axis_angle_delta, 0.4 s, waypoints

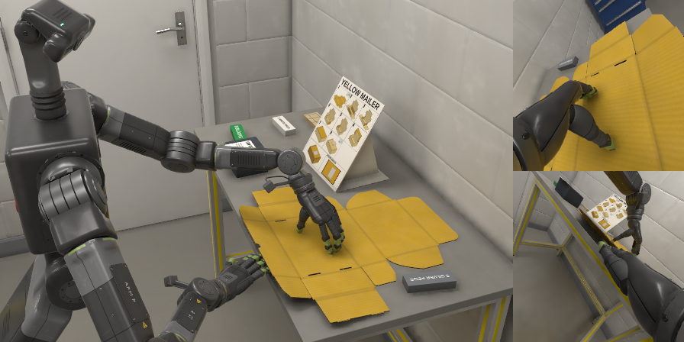R 347 -90 772, 32 28 -91, 69 59 42, 29, tips 56 104 74, 26 141 100, 4 153 102, -16 144 99, -40 122 86. L 585 -7 820, 0 1 -100, -42 91 0, 96, tips 14 12 123, 21 -106 124, 1 -108 125, -13 -107 122, -28 -104 102. Base. Camera 80 -1186 1802, 24 82 -51, 95 -30 -3

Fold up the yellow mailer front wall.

right position: 2.5 -0.3 2.5; rotation: -0.70 0.72 0.02 2.4; gripper: 2.8; thumb: 0.0 0.1 0.0; index: 0.0 0.1 -0.2; middle: 0.0 0.0 0.0; ring: -0.3 0.4 -0.5; little: 0.0 0.1 -0.1
left position: -0.4 0.1 -0.6; rotation: 0.39 0.92 0.05 1.2; thumb: 0.3 -0.1 0.0; middle: 0.3 0.4 0.1
base: 0.0 0.0 0.0
